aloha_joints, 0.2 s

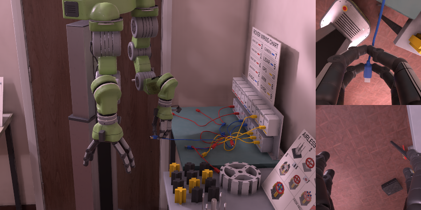R joints 63 4 81 32 110 160 43, 297 -618 265, 0 0 -100, 100 7 0, 126, tips 18 -74 147, 18 74 147, -18 74 147, -18 -74 147. L joints -49 -31 58 85 64 -144 -114, 271 -64 112, -8 -9 -99, 74 -68 0, 0, tips 18 2 147, 18 -6 148, -18 -13 147, -18 12 147. Torso joints 813. Base. Camera 847 -1629 918, -33 87 -37, 93 36 1
[-0.851, -0.545, 1.009, 1.489, 1.122, -2.518, -1.989, 0.00, 0.018, 0.002, 0.147, 0.018, -0.006, 0.148, -0.018, -0.013, 0.147, -0.018, 0.012, 0.147, 1.096, 0.071, 1.408, 0.560, 1.916, 2.786, 0.750, 1.00, 0.018, -0.074, 0.147, 0.018, 0.074, 0.147, -0.018, 0.074, 0.147, -0.018, -0.074, 0.147, 0.813, 0.000, 0.000, 0.000]

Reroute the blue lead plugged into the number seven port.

[-0.876, -0.565, 1.046, 1.478, 1.172, -2.518, -1.953, 0.00, 0.019, -0.028, 0.126, 0.018, 0.038, 0.112, -0.018, 0.031, 0.115, -0.018, -0.032, 0.115, 1.096, 0.071, 1.407, 0.561, 1.916, 2.785, 0.750, 1.00, 0.018, -0.074, 0.147, 0.018, 0.074, 0.147, -0.018, 0.074, 0.147, -0.018, -0.074, 0.147, 0.813, 0.000, 0.000, 0.000]
